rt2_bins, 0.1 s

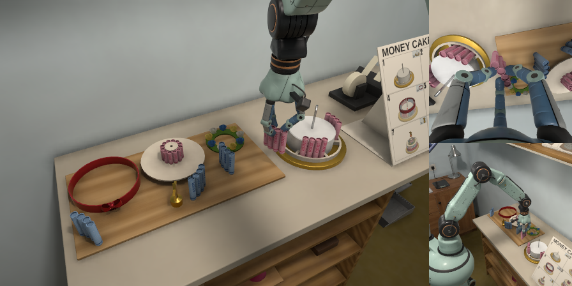R 413 -234 127, 1 0 -100, 82 57 1, 16, tips 0 -16 145, 15 8 147, -13 6 146. Base. Camera 70 250 552, 59 -50 -63, -66 -75 -3

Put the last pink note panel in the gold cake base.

0 131 118 130 127 128 96 252 128 128 128 128 128 128 128 128 128 128 128 128
